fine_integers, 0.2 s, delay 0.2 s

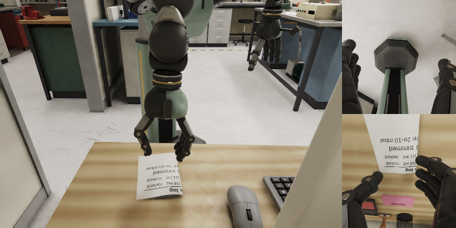R 535 -521 834, 6 -14 -99, 61 79 -7, 53, tips 0 -36 145, 23 34 147, 0 35 147, -23 35 147. L 485 -2 923, 0 0 -100, 0 -100 0, 126, tips 0 76 145, 23 -74 147, 0 -74 147, -23 -74 147. Camera 841 -778 1149, -64 59 -49, 68 74 -1
53474,-52140,83448,9763,28785,-1693,5263,0,-3557,14482,2303,3425,14695,0,3476,14696,-2303,3478,14697,48490,-174,92292,-31399,-14,40,12610,0,7573,14487,2303,-7402,14656,0,-7402,14656,-2303,-7402,14656

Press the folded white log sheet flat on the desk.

47785,-48494,87965,9604,27603,-1115,6123,0,-3965,14481,2303,3842,14696,0,3828,14695,-2303,3832,14695,48499,-235,92282,-31389,-7,44,12610,0,7573,14487,2303,-7402,14656,0,-7402,14656,-2303,-7402,14656
